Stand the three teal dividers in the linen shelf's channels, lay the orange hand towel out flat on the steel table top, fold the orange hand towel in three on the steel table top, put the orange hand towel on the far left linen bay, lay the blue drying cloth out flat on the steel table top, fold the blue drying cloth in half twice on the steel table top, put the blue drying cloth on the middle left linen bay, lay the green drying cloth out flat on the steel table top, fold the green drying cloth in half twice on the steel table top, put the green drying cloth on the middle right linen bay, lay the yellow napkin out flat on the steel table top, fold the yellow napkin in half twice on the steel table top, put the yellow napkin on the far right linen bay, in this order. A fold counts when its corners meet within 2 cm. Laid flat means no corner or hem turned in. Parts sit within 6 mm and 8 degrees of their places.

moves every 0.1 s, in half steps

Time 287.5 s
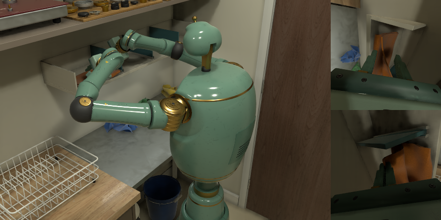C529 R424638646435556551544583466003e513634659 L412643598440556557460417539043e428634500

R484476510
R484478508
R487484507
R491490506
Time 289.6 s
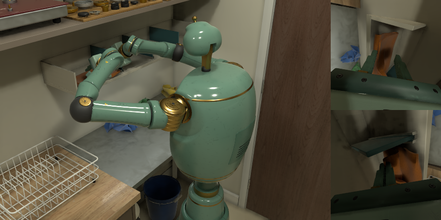C529 R427645645434556551544583466003e515639662 L412643598440556557460417539043e428634500

R514520490
R515520488
R515520488
R514518490
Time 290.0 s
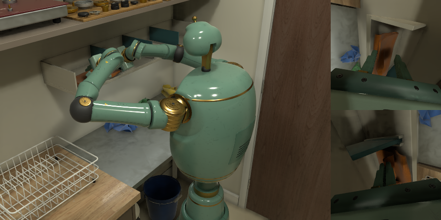C529 R430650642434556551544583466003e515641663 L412643598440556557460417539043e428634500

R513516493
R509512494
R507508494
hold
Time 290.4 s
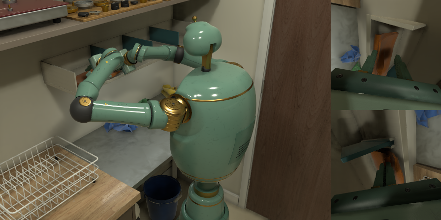C529 R432652641435556551544583466003e516642664 L412643598440556557460417539043e428634500

hold
hold
L502500500496502501504
L504498499491506504500
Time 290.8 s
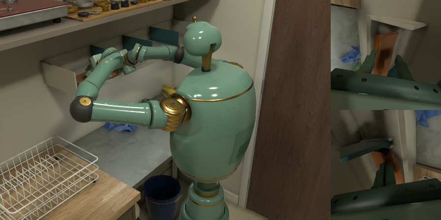C529 R432653641435556551544583466003e516642664 L412643598440556557461417540047e428633500

L506498499486510510500
R502500500 L505498497483512513500
L505498497479514514500
L504498499475516515500
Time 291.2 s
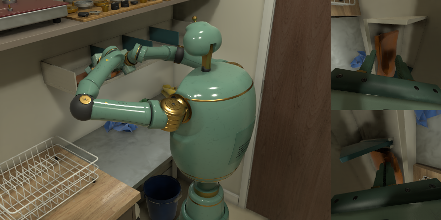C529 R433653641435556551544583466003e516642664 L413643598441559555474422556047e428632501

L503498497473516515504
L503498497475516515503
L503498497475516515500
L501500498475516515500
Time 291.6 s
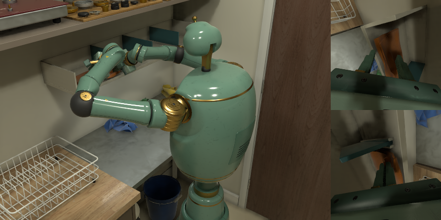C529 R433653641435556551544583466003e516642664 L414643597440563550490433573050e428630503

L501500498475516515500
L500500498475518515500
L498500499475518515500
L496502499475516515503
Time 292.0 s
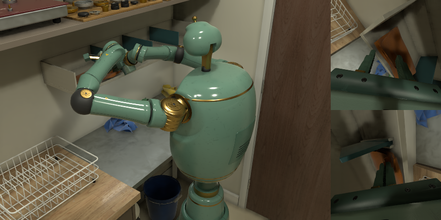C529 R433653641435556551544583466003e516642664 L413643597440566545507448585051e428629505

L491502504475516515500
L484502508475516517500
L476506512475516517500
L472508513475516515500
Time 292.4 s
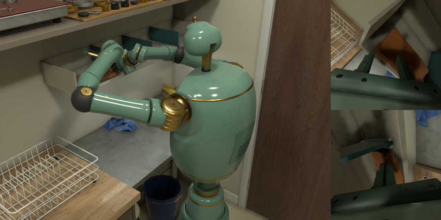C529 R433653641435556551544583466003e516642664 L409645599437567540523467592053e427629509

L471508516475516515500
L469510516477516516503
L473512515477516516500
L479514514479514514500
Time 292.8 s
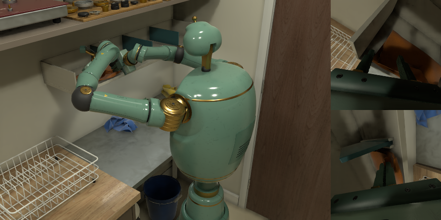C529 R433653641435556551544583466003e516642664 L403647602435567536535485592056e426630514

L485520512487508507500
L488526511
L491528506
L496526501
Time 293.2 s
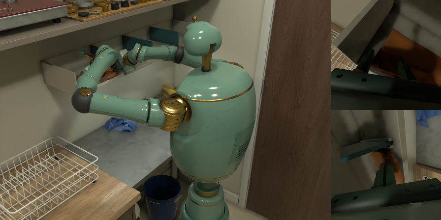C529 R432653641435556551544583466003e516642664 L400653604434567534539491592056e425633516

L500520500
L502516500
L502508500
hold
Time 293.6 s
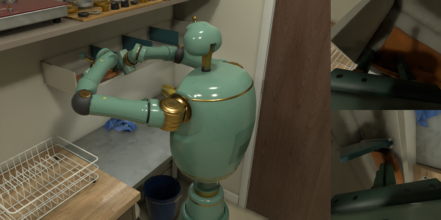C529 R433653641435556551544583466003e516642664 L400656604434567535539491592056e425635516

hold
L500500500500500500494
L500500498500500500490
L499500494
L499500494500500500496
